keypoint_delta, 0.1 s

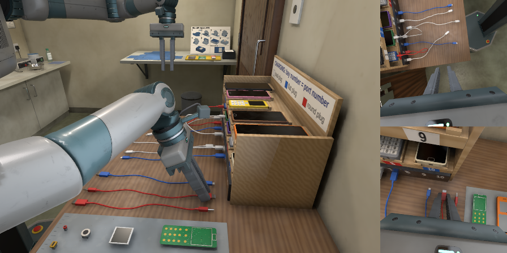R 34 400 432, 42 91 -3, -8 0 -100, 15. L -92 207 944, -2 98 -21, -100 0 8, 24. Camera 416, 0 45 89, 100 0 0

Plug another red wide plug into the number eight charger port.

R498491500499500485501500515 L500500500
